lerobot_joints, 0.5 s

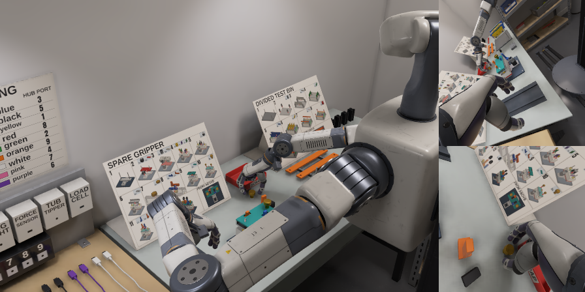R joints 50 30 -70 64 66 -37 -10, 645 -156 29, 0 0 -100, 79 62 0, 40, tips 15 19 124, 24 74 125, 6 74 125, -10 40 66, -22 39 60. L joints 25 71 -41 107 103 -63 -66, 415 297 168, 0 0 -100, -8 100 0, 67, tips 15 -6 124, 24 -88 126, 7 -88 126, -10 -40 66, -22 -39 59. Torso joints 818. Base. Camera -325 947 1059, 63 -60 -50, -69 -72 0
{"right_j1.pos": 49.5, "right_j2.pos": 29.9, "right_j3.pos": -69.9, "right_j4.pos": 63.5, "right_j5.pos": 66.1, "right_j6.pos": -36.7, "right_j7.pos": -10.2, "right_grip.pos": 42, "right_thumb_x.pos": 14.5, "right_thumb_y.pos": 19.2, "right_thumb_z.pos": 124.3, "right_index_x.pos": 23.9, "right_index_y.pos": 74.2, "right_index_z.pos": 125.2, "right_middle_x.pos": 6.2, "right_middle_y.pos": 74.4, "right_middle_z.pos": 124.9, "right_ring_x.pos": -9.9, "right_ring_y.pos": 40.0, "right_ring_z.pos": 65.6, "right_little_x.pos": -21.6, "right_little_y.pos": 39.1, "right_little_z.pos": 59.7, "left_j1.pos": 25.3, "left_j2.pos": 70.9, "left_j3.pos": -40.8, "left_j4.pos": 107.4, "left_j5.pos": 103.0, "left_j6.pos": -63.5, "left_j7.pos": -66.1, "left_grip.pos": 70, "left_thumb_x.pos": 15.0, "left_thumb_y.pos": -5.8, "left_thumb_z.pos": 124.3, "left_index_x.pos": 24.0, "left_index_y.pos": -87.9, "left_index_z.pos": 125.5, "left_middle_x.pos": 6.7, "left_middle_y.pos": -88.1, "left_middle_z.pos": 125.6, "left_ring_x.pos": -9.7, "left_ring_y.pos": -40.5, "left_ring_z.pos": 65.7, "left_little_x.pos": -21.7, "left_little_y.pos": -38.7, "left_little_z.pos": 59.3, "t1.pos": 818.0, "forward.pos": 0.0, "left.pos": 0.0, "turn_left.pos": 0.0}

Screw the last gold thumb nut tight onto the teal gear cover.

{"right_j1.pos": 49.5, "right_j2.pos": 29.8, "right_j3.pos": -69.9, "right_j4.pos": 63.4, "right_j5.pos": 66.0, "right_j6.pos": -36.5, "right_j7.pos": -10.3, "right_grip.pos": 31, "right_thumb_x.pos": 14.5, "right_thumb_y.pos": 25.2, "right_thumb_z.pos": 124.3, "right_index_x.pos": 23.9, "right_index_y.pos": 70.2, "right_index_z.pos": 125.2, "right_middle_x.pos": 6.2, "right_middle_y.pos": 70.4, "right_middle_z.pos": 124.9, "right_ring_x.pos": -9.9, "right_ring_y.pos": 40.0, "right_ring_z.pos": 65.5, "right_little_x.pos": -21.4, "right_little_y.pos": 39.1, "right_little_z.pos": 59.7, "left_j1.pos": 25.3, "left_j2.pos": 70.9, "left_j3.pos": -40.8, "left_j4.pos": 107.5, "left_j5.pos": 103.0, "left_j6.pos": -63.5, "left_j7.pos": -66.1, "left_grip.pos": 70, "left_thumb_x.pos": 15.1, "left_thumb_y.pos": -5.9, "left_thumb_z.pos": 124.4, "left_index_x.pos": 23.9, "left_index_y.pos": -88.3, "left_index_z.pos": 125.5, "left_middle_x.pos": 6.6, "left_middle_y.pos": -88.6, "left_middle_z.pos": 125.6, "left_ring_x.pos": -9.8, "left_ring_y.pos": -40.5, "left_ring_z.pos": 65.9, "left_little_x.pos": -21.5, "left_little_y.pos": -38.7, "left_little_z.pos": 59.3, "t1.pos": 817.9, "forward.pos": 0.0, "left.pos": 0.0, "turn_left.pos": 0.0}
